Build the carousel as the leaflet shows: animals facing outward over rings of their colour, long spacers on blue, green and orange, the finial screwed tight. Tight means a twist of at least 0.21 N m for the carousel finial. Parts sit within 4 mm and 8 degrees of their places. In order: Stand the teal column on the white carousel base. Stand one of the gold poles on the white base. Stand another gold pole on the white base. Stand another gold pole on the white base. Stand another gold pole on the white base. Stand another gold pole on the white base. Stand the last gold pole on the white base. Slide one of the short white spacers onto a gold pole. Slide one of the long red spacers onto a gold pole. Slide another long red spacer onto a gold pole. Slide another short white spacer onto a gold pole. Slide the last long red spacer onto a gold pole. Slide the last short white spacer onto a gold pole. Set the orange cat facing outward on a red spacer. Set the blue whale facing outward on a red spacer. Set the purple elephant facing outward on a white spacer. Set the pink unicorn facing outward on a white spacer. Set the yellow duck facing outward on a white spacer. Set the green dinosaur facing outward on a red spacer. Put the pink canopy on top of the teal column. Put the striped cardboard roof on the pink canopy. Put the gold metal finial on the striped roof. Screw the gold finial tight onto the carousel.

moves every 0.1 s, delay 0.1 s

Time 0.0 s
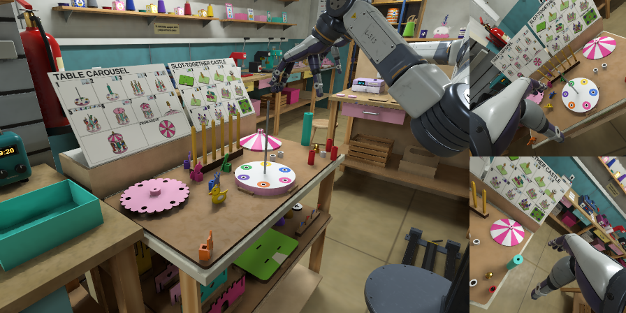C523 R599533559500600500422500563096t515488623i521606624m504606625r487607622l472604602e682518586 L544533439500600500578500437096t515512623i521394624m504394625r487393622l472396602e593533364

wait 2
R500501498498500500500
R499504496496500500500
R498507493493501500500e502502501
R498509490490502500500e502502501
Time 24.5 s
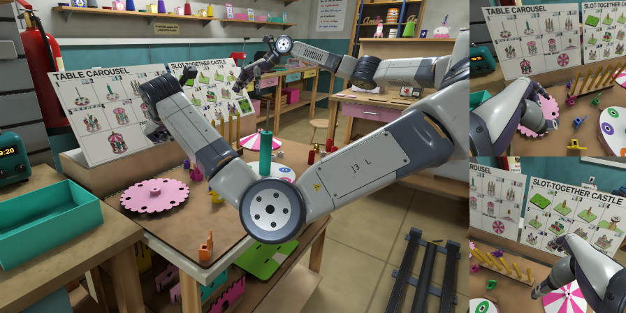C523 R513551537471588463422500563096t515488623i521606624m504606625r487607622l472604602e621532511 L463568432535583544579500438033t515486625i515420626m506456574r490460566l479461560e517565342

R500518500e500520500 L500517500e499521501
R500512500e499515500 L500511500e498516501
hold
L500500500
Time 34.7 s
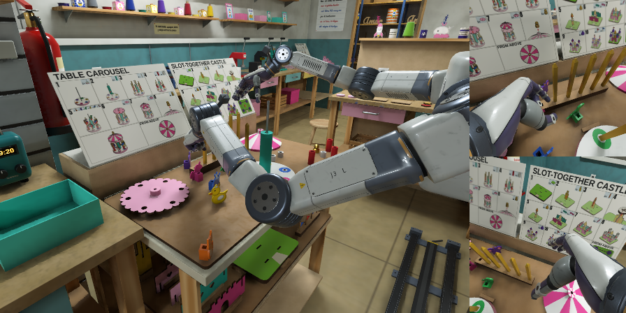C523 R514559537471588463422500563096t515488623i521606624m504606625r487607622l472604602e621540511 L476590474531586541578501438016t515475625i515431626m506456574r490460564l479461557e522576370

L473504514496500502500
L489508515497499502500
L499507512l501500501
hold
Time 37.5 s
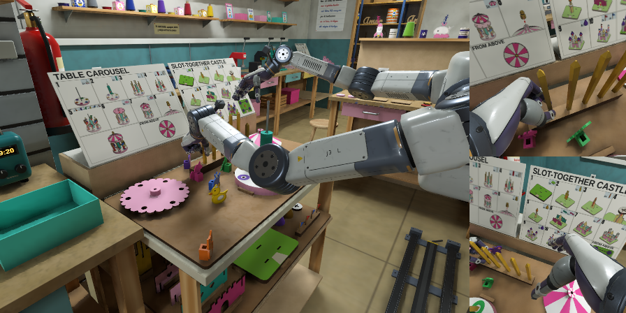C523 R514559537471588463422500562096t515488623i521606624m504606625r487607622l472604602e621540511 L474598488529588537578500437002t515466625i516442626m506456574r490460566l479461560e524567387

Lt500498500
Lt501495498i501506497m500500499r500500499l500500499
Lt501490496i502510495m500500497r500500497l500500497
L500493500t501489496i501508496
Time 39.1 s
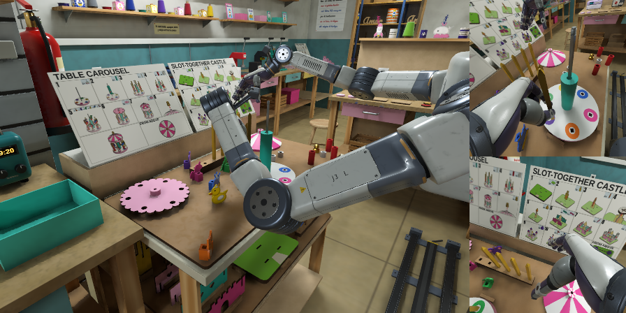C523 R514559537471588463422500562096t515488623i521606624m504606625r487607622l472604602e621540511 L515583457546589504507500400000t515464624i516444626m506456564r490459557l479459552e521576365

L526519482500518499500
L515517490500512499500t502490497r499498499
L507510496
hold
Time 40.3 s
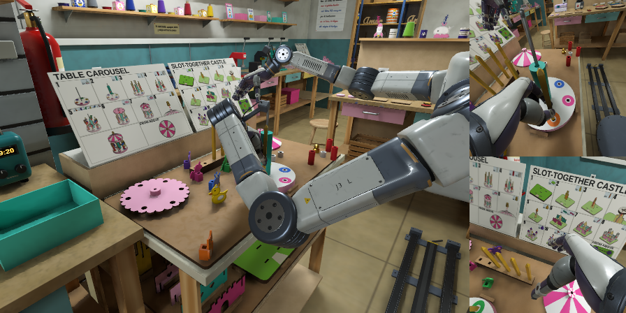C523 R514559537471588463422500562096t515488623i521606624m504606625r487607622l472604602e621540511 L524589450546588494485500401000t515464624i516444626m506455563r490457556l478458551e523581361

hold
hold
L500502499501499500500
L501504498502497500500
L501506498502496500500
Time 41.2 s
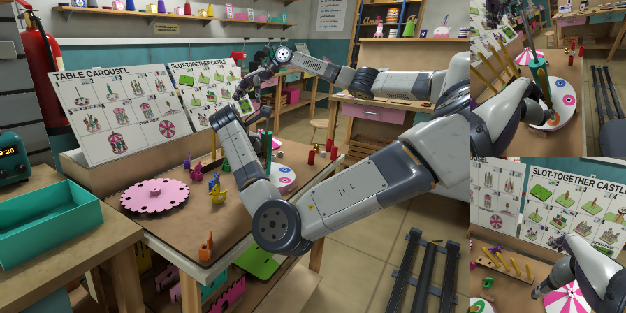C523 R514559537471588463422500562096t515488623i521606624m504606625r487607622l472604602e621540511 L525592450547588498490503401000t515464624i516444626m506455563r490457556l478458551e525584358

L500506500
L500506500
L500507500
L500507500
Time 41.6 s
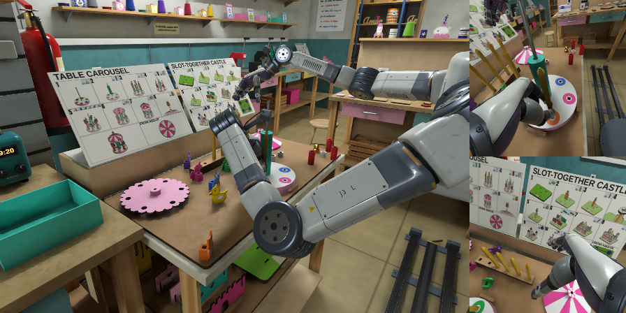C523 R514559537471588463422500562096t515488623i521606624m504606625r487607622l472604602e621540511 L525595450547588498490503401000t515464624i516444626m506455563r490457556l478458551e525585358

L500507500
L500506500
hold
hold
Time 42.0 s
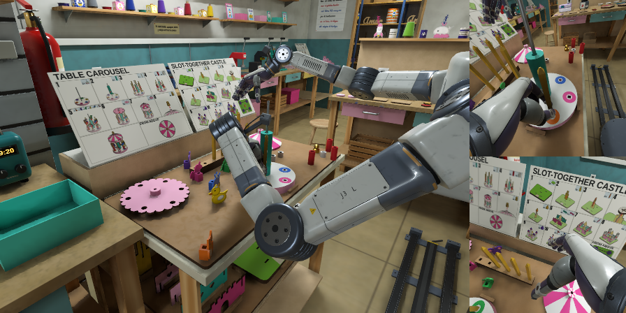C523 R514559537471588463422500562096t515488623i521606624m504606625r487607622l472604602e621540511 L525597450547588498490503401000t516464624i516444626m506455563r490457556l478458551e526585357

L500500500
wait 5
L500501500500500501500t502493498i501507497
Lt500498499i500502499
Lt500501500i500499500
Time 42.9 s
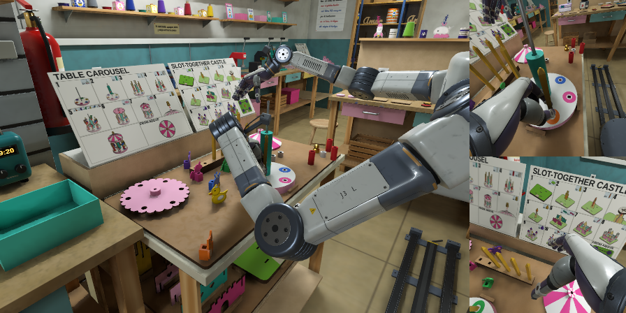C523 R514559537471588463422500562096t515488623i521606624m504606625r487607622l472604602e621540511 L525597450546589498490503401000t516464625i516444626m506455563r490457556l478458551e526585357

L498500500500500499500t500503500i500497500
L488500501t500505500i500494500m500500501
L476499503500498499500t500513500i499486499m500499504r500501502l500500503
L465498513500491500500t499509500i498489500m500501506r500502506l501502505
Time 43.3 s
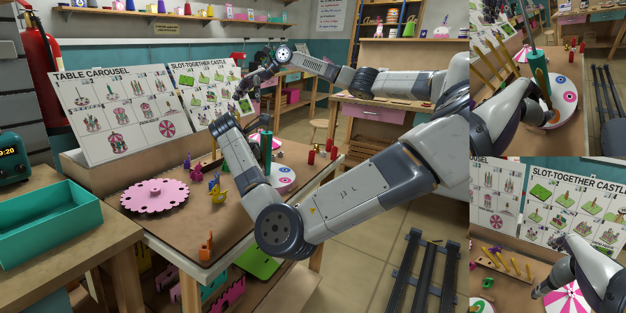C523 R514559537471588463422500562096t515488623i521606624m504606625r487607622l472604602e621540511 L523597450547588498490503401004t516467625i517441626m506455563r490457556l478458551e526585358

L459496524500481500500t500505500i499493500m500503506r500502504l501503505
L457492537499473500500i499499500m500502506r500502506l501502504
L457490544499469500500t500499500m500499503r500501505l500500502
L455488547499467500500m500499504l500500502
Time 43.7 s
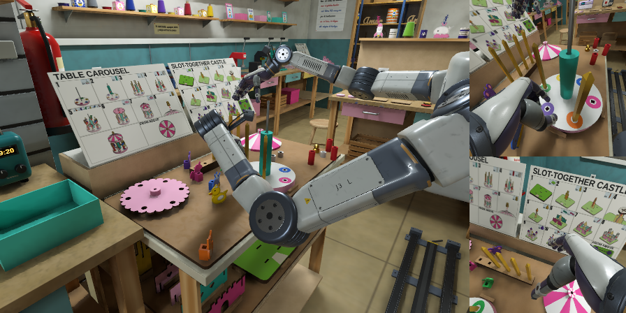C523 R513559537471588463422500563096t515488623i521606624m504606625r487607622l472604602e621540511 L509595458547588507510502401017t515476625i515431626m506457570r490459561l479461556e523581363

L453488545500467501500i500501500l500500502
L450488541500468501500r500500501
L450490536500469501500r500500501
L453493530500471500500m500500501
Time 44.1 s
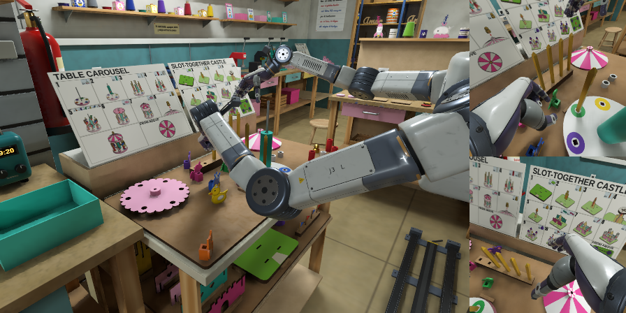C523 R514559537471588463422500563096t515488623i521606624m504606625r487607622l472604602e621540511 L491591476541588524550501413017t515475625i515431626m506456573r490460565l478461559e522574375

L460497524500475500500
L476502520500482501500
L490506518500488501500
L500506512500494501500
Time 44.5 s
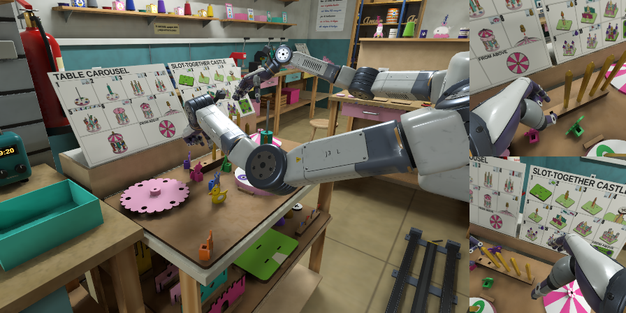C523 R514559537471588463422500563096t515488623i521606624m504606625r487607622l472604602e621540511 L475590486532588535575500434016t515475625i515431626m506457574r490460566l478461559e523566386

hold
hold
L500500500
hold
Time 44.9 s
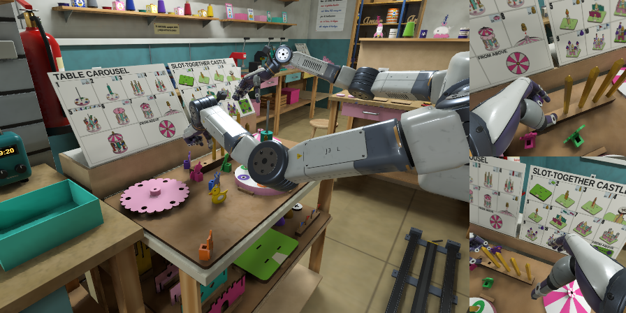C523 R514559537471588463422500562096t515488623i521606624m504606625r487607622l472604602e621540511 L475591489529588537578500438016t515475625i515431626m506457574r490460566l478461559e524566388

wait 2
L507507510
L514514519
L519518524
L516515520
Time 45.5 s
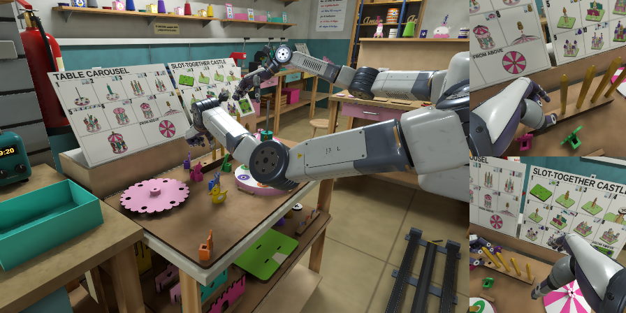C523 R513559537471588463422500562096t515488623i521606624m504606625r487607622l472604602e621540511 L477594493529588537578500438016t515475625i515431626m506457574r490460566l478461559e525566390

L509509512
hold
hold
hold
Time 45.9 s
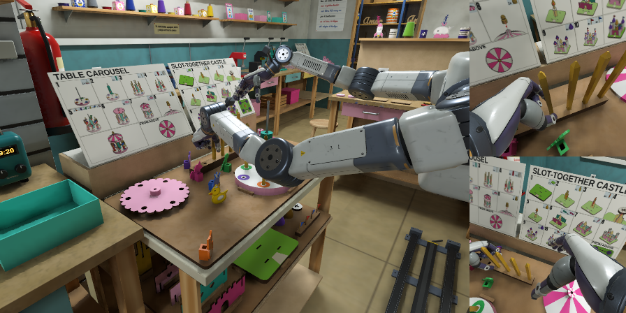C523 R514559537471588463422500563096t515488623i521606624m504606625r487607622l472604602e621540511 L482598498529588537578500438016t515475625i515431626m506457574r490460566l478461559e528566394

hold
Lt500494500i500506500
hold
Li500506500
Lt500495500i501507500
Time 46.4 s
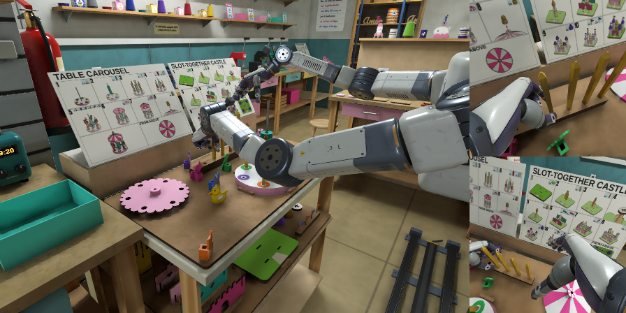C523 R514559537471588463422500562096t515488623i521606624m504606625r487607622l472604602e621540511 L482598498529588537578500438010t515471625i515435626m506456574r490460566l478461559e528566394

Lt500495500i501506500
Li501507500
Lt500495500i501507500
Lt500495500i501507500
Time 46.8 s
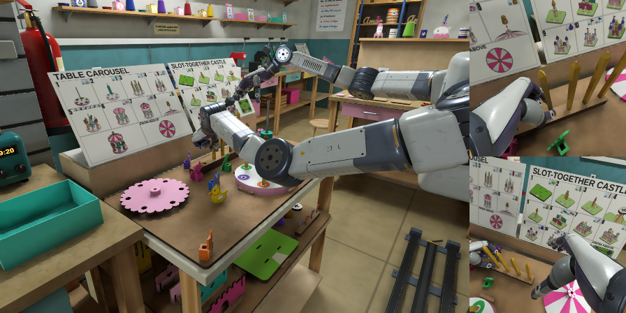C523 R514559537471588463422500562096t515488623i521606624m504606625r487607622l472604602e621540511 L482598498529588537578500438002t516466625i516442626m506456574r490460566l478461559e528566394

Lt500495499i501505498m500500499
Lt500491497i501508496m500500497r500500497l501500498
L500499500t500490496i501509496
L501488500t501488496i502511496m500500497l501500497
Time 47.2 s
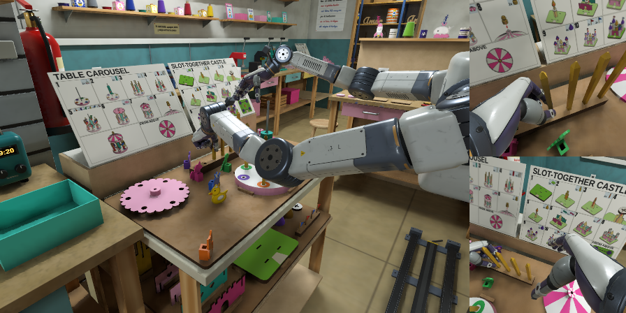C523 R514559537471588463422500562096t515488623i521606624m504606625r487607622l472604602e621540511 L482598498529588537578500438000t515465625i516444626m506456573r490460566l478461559e528566394

L501475498500501500500t501489497m500500497r500500497
L501465485500508500500m500500497l501500498
L504465469500516500500t501490497m500500497r500500497l500500498
L511475452500524500500e481507462
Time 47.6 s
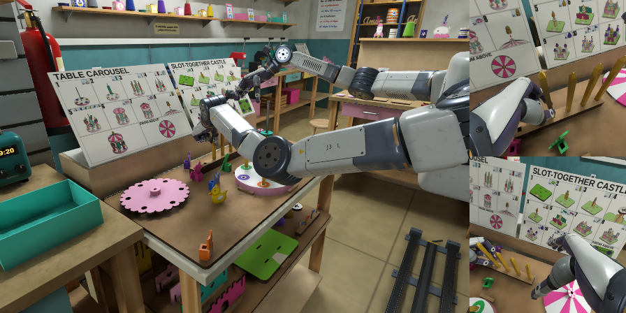C523 R514559537471588463422500562096t515488623i521606624m504606625r487607622l472604602e621540511 L482590496530588536576500435000t515464625i517444626m506456569r490460562l479461556e526565393

L522486442500529500500m500500497r500499497l500500498
L534496442500530500500
L543500449500527499500m500500497r500499497l500499498
L546504460499518499500
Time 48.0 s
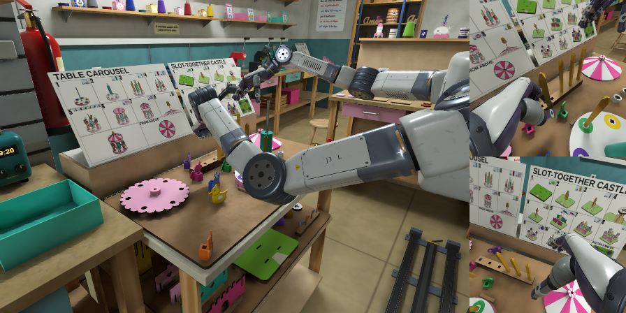C523 R513559537471588463422500562096t515488623i521606624m504606625r487607622l472604602e621540511 L490583476539589524551501414000t515464625i517444626m507456566r490460559l479460554e521570377

L544508470499509499500t502490497m500499498r500499498l500499498
L535513481
L524516490
L512512496i501511497m500499499r500499499l500499499
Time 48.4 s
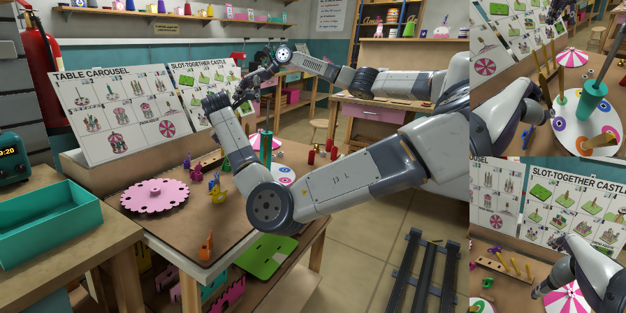C523 R514559537471588463422500562096t515488623i521606624m504606625r487607622l472604602e621540511 L506585464543589517536501407000t515464625i517444626m507455564r490459557l478459551e522579365

L505506499
hold
hold
hold
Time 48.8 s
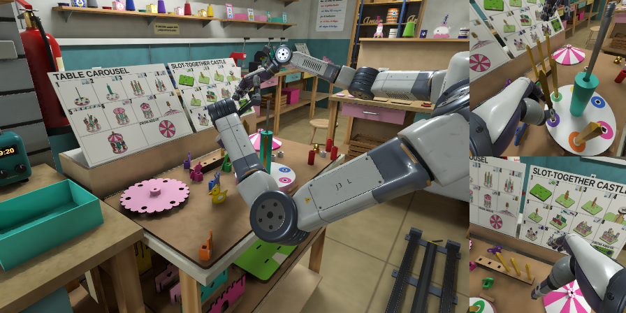C523 R514559537471588463422500562096t515488623i521606624m504606625r487607622l472604602e621540511 L509588463543589517536500407000t516464625i517444626m507454563r490458556l478458551e524582363

hold
L500501500
L500503499501498500500
L500505498501497500500
L500506497501496500500
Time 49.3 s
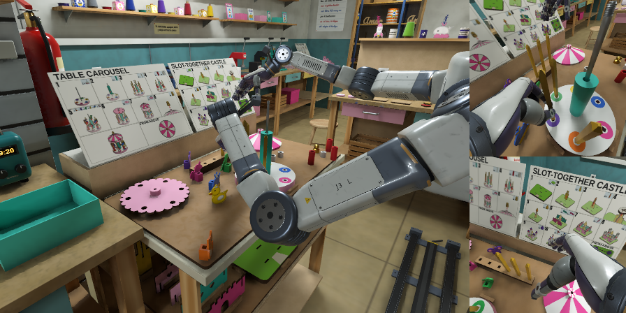C523 R514559537471588463422500562096t515488623i521606624m504606625r487607622l472604602e621540511 L509589463543588517536501407000t516464625i517444626m507454563r490458556l478458551e524582363

L500506498501497500500
L500507499
L500506500
L500507500
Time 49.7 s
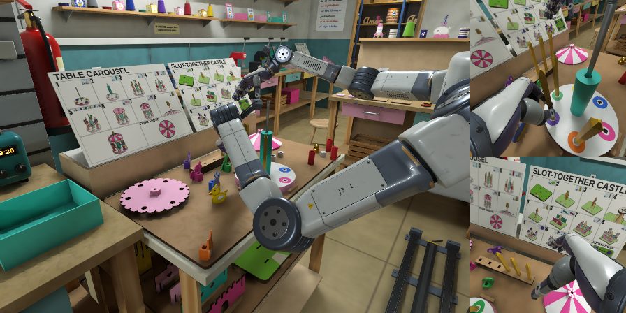C523 R514559537471588463422500562096t515488623i521606624m504606625r487607622l472604602e621540511 L509591462543588520540502408000t516464625i517444626m507454563r490458556l478458551e525584360

L500508500
L500500500
hold
hold
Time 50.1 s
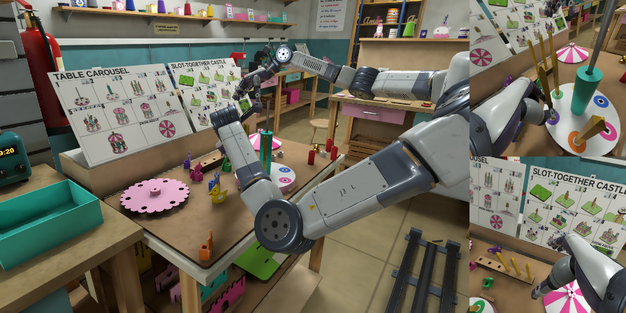C523 R514558537471588463422500562096t515488623i521606624m504606625r487607622l472604602e621540511 L509592462543588520540502408000t516464625i517444626m507454563r490458556l478458551e526585360

hold
hold
hold
hold
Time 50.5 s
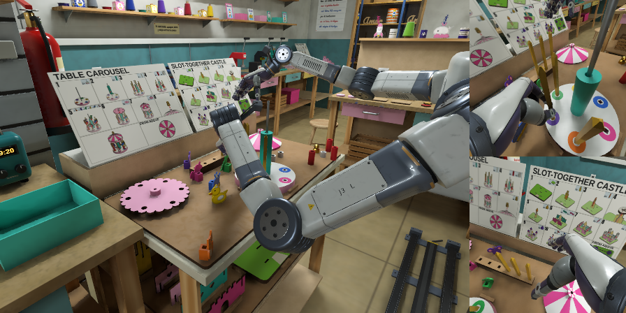C523 R514559537471588463422500562096t515488623i521606624m504606625r487607622l472604602e621540511 L509591462543588520540502408000t516464625i517444626m507454563r490458556l478458551e525584360

L500499500
L500498500
L500497500501501501500
L500497500502503501500
L500500500502503501500
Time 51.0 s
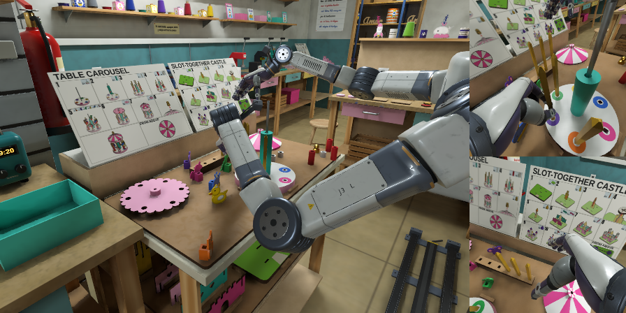C523 R514559537471588463422500562096t515488623i521606624m504606625r487607622l472604602e621540511 L509591462542588521539503408000t516464625i517444626m507454563r490458556l478458551e525584360

L499504500
L500506500
L500507500
L501507500
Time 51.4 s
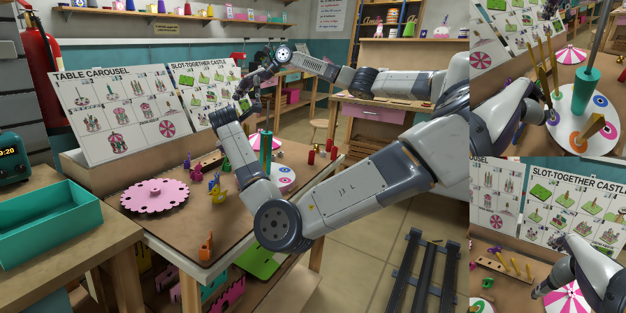C523 R514559537471588463422500562096t515488623i521606624m504606625r487607622l472604602e621540511 L509592462542588521537504407000t516464625i517444626m507454563r490458556l478458551e526584360

L500507500
L500507499
L500507500
L500507500
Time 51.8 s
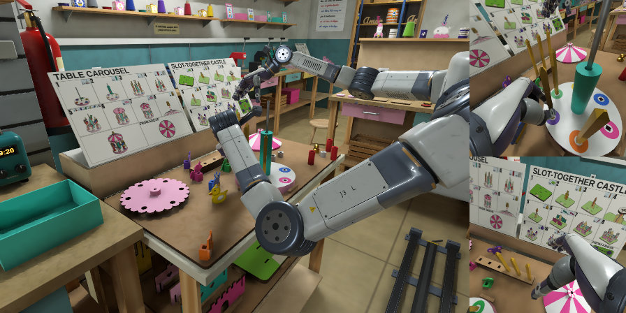C523 R514559537471588463422500562096t515488623i521606624m504606625r487607622l472604602e621540511 L509594462542588521537504407000t516464625i517444626m507454563r490458556l478458551e526585360

L500506500
L500504500
hold
L500501500
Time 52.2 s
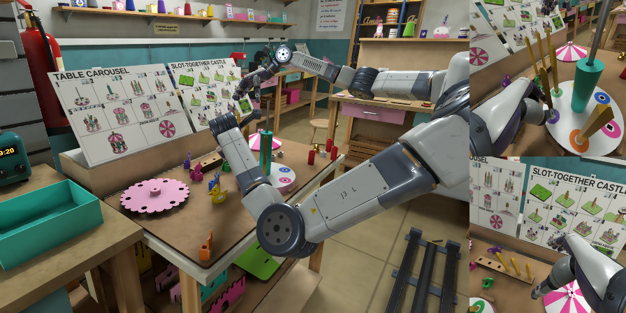C523 R514559537471588463422500562096t515488623i521606624m504606625r487607622l472604602e621540511 L509596462542588521537504407000t516464625i517444626m507454563r490458556l478458551e527586359

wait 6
L500501499
Ri499500500m500491500r500498500
Ri497500500m500470494r500475500l501490505
Ri495500500m501447474r501445484l504460505
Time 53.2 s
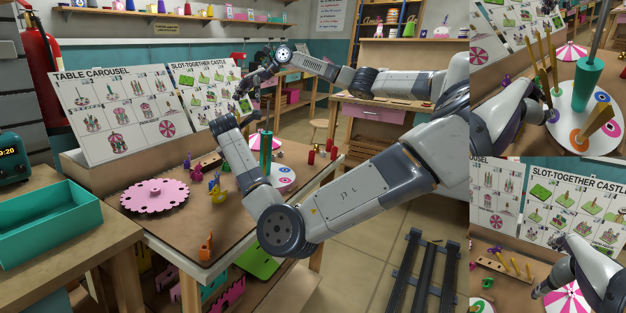C523 R514559537471588463422500562096t515488623i521606624m504601625r487605622l472604602e621540511 L509597462542588521537504407000t516464625i517444626m507454563r490458556l478458551e527586359

Ri495500500m502448453r502440459l507437484 L500500500i501512496r499499500
Rm502468456r502460446l506447458
Rr501486460l503474457
Rm501499492r501498482l501496471
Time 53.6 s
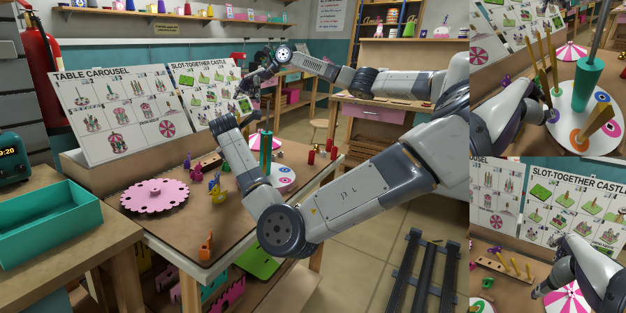C523 R514559537471588463422500563072t515488623i515605624m506544579r489541576l478538579e621540511 L509597462542588521537504407000t516464625i516444626m507454563r490457556l478458551e527586359

Rm500500498
hold
Rr500500499l500500498
hold
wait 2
